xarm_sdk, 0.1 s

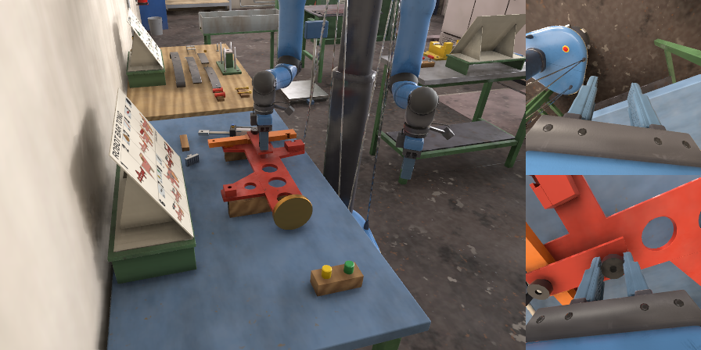R 390 -173 122, 0 0 -100, 87 50 0, 31. L 397 309 148, 0 0 -100, 99 10 0, 46. Base. Camera 1491 350 765, -76 -36 -54, -43 90 0
right.set_servo_cartesian([390.3, -173.3, 122.3, 179.9, 0.0, 119.8])
right.set_gripper_position(279)
left.set_servo_cartesian([396.9, 309.1, 147.8, -180.0, -0.1, 95.8])
left.set_gripper_position(415)
base.move(0.0, 0.0, 0.0)

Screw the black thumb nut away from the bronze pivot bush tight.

right.set_servo_cartesian([391.3, -174.5, 122.1, 179.9, 0.0, 91.3])
right.set_gripper_position(199)
left.set_servo_cartesian([397.1, 308.6, 147.9, -180.0, -0.1, 95.8])
base.move(0.1, -0.1, 0.0)
